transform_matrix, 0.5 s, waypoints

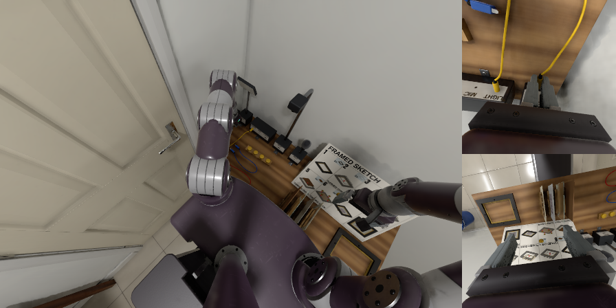R 321 -199 333, 0 0 -100, 0 100 0, 94. L 479 453 62, 25 -1 -97, 3 100 0, 10. Base. Camera -11 44 927, 33 30 -90, 67 -74 0
right matrix: -1.000 0.000 -0.001 0.321 0.000 1.000 -0.002 -0.199 0.001 -0.002 -1.000 0.333; gripper: 0.094
left matrix: -0.968 0.032 0.249 0.479 0.031 0.999 -0.010 0.453 -0.250 -0.002 -0.968 0.062; gripper: 0.010
base: 0.000 0.000 0.000

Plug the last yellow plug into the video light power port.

right matrix: -1.000 0.000 -0.002 0.321 0.000 1.000 -0.001 -0.199 0.002 -0.001 -1.000 0.333
left matrix: -0.967 0.015 0.255 0.487 0.015 1.000 -0.001 0.453 -0.255 0.003 -0.967 0.051; gripper: 0.000
